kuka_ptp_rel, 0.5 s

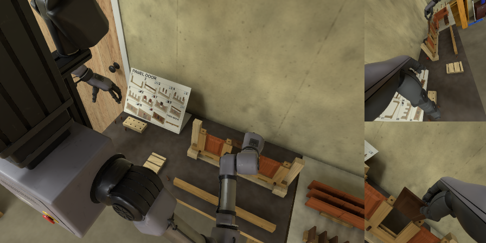R joints -4 43 117 25 -44 19, 539 -411 327, 46 0 -89, 89 10 45, 0, tips 14 39 123, 21 54 124, 5 53 124, -12 43 56, -28 40 51. L joints 22 41 107 -107 96 143, 440 260 374, 0 1 -100, -50 87 1, 96, tips 15 12 123, 26 -105 124, 5 -106 125, -16 -106 122, -40 -102 103. Torso joints 730. Base. Camera -131 -414 1141, 60 29 -74, 45 -89 2

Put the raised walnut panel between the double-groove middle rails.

R: PTP_REL {A1 6.45, A2 -2.21, A3 -1.46, A4 4.89, A5 -10.33, A6 -4.84}
L: PTP_REL {A1 -0.04, A2 0.05, A3 0.03, A4 0.04, A5 -0.02, A6 0.01}
